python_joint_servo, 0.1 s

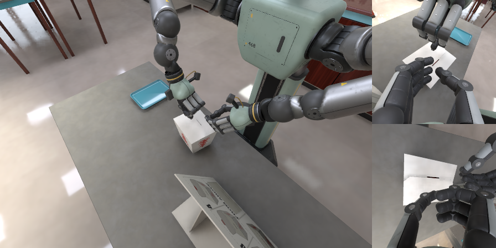R joints 116 29 -110 105 -52 28 77, 507 -5 998, -5 40 -91, -12 91 41, 0, tips 0 0 145, 23 11 108, 0 11 108, -23 11 108. L joints -37 133 18 139 6 -5 -166, 461 70 1007, 37 -73 -57, -86 -51 9, 4, tips 0 12 145, 23 -10 146, 0 -10 147, -23 -11 147. Torso joints 677. Base. Camera 789 358 1531, -36 -50 -79, -78 62 -4
right.servo_j([2.032, 0.498, -1.921, 1.831, -0.911, 0.486, 1.352])
right.gripper.move(0.000)
right.move_thumb(0.000, 0.000, 0.145)
right.move_index(0.023, 0.011, 0.108)
right.move_middle(0.000, 0.011, 0.108)
right.move_ring(-0.023, 0.011, 0.108)
left.servo_j([-0.638, 2.317, 0.321, 2.430, 0.104, -0.084, -2.896])
left.gripper.move(0.004)
left.move_thumb(0.000, 0.012, 0.145)
left.move_index(0.023, -0.010, 0.146)
left.move_middle(0.000, -0.010, 0.147)
left.move_ring(-0.023, -0.011, 0.147)
torso.move(0.677)
base.move(0.000, 0.000, 0.000)

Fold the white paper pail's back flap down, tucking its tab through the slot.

right.servo_j([2.037, 0.500, -1.919, 1.833, -0.914, 0.489, 1.353])
right.move_thumb(0.000, -0.001, 0.145)
right.move_index(0.023, 0.012, 0.108)
left.servo_j([-0.616, 2.303, 0.309, 2.432, 0.096, -0.068, -2.897])
left.gripper.move(0.008)
left.move_thumb(0.000, 0.015, 0.146)
left.move_index(0.023, -0.013, 0.147)
left.move_middle(0.000, -0.012, 0.147)
left.move_ring(-0.023, -0.013, 0.147)
